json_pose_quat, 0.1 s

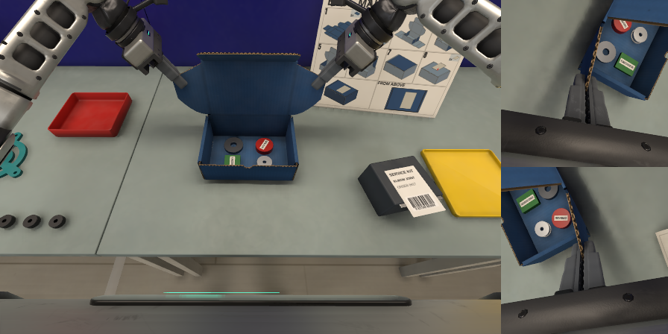R 544 -157 192, 7 50 -87, 96 -27 -8, 2. L 547 163 192, 6 -50 -87, -96 -26 8, 2. Base. Head 0 57. Camera 109 0 504, 54 0 -84, 0 -100 0
{"right": {"position": [0.544, -0.157, 0.192], "rotation": [0.184, -0.777, -0.574, -0.183], "gripper": 0.002}, "left": {"position": [0.547, 0.163, 0.192], "rotation": [0.186, 0.775, -0.577, 0.179], "gripper": 0.002}, "base": [0.000, 0.000, 0.000], "head": [0.001, 1.001]}

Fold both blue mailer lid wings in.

{"right": {"position": [0.529, -0.152, 0.192], "rotation": [0.155, -0.824, -0.504, -0.207], "gripper": 0.000}, "left": {"position": [0.533, 0.158, 0.193], "rotation": [0.157, 0.824, -0.504, 0.204], "gripper": 0.000}}
